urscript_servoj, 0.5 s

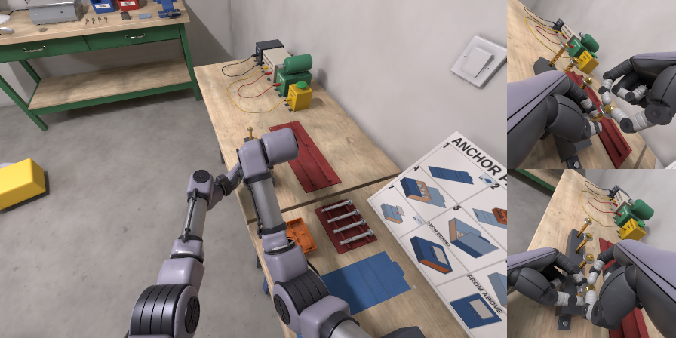R joints 41 -15 80 -26 -87 19, 660 -190 899, 0 1 -100, 95 -32 0, 2, tips 15 33 108, 22 56 109, 5 45 63, -12 42 56, -28 40 51. L joints 52 -19 33 72 -51 -4, 660 -187 871, -25 -96 -16, -97 25 0, 3, tips 15 -38 125, 21 -55 125, 5 -57 125, -12 -43 56, -28 -40 51. Torso joints 350. Base. Head -16 52. Camera 233 -21 1457, 60 -17 -78, -27 -96 0
servoj([0.7215, -0.2670, 1.4045, -0.4495, -1.5172, 0.3233]) # right
rq_move(249) # right
set_thumb([0.015, 0.033, 0.108]) # right
set_index([0.022, 0.056, 0.109]) # right
set_middle([0.005, 0.045, 0.063]) # right
set_ring([-0.012, 0.042, 0.056]) # right
set_little([-0.028, 0.040, 0.051]) # right
servoj([0.9089, -0.3333, 0.5772, 1.2506, -0.8915, -0.0658]) # left
rq_move(248) # left
set_thumb([0.015, -0.038, 0.125]) # left
set_index([0.021, -0.055, 0.125]) # left
set_middle([0.005, -0.057, 0.125]) # left
set_ring([-0.012, -0.043, 0.056]) # left
set_little([-0.028, -0.040, 0.051]) # left
set_torso([0.350])
set_base([0.000, 0.000, 0.0000])
set_head([-0.2729, 0.9016])

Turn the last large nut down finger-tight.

servoj([0.9534, -0.3361, 0.8418, -0.8565, -1.7915, 1.4490]) # right
rq_move(255) # right
set_thumb([0.017, 0.040, 0.105]) # right
set_index([0.021, 0.047, 0.105]) # right
set_ring([-0.012, 0.043, 0.056]) # right
set_little([-0.027, 0.039, 0.051]) # right
servoj([0.8974, -0.3308, 0.6002, 1.2372, -0.8972, -0.0495]) # left
rq_move(255) # left
set_thumb([0.018, -0.054, 0.119]) # left
set_index([0.021, -0.047, 0.122]) # left
set_middle([0.005, -0.046, 0.120]) # left
set_little([-0.027, -0.040, 0.051]) # left
set_base([0.000, 0.000, 0.0003])
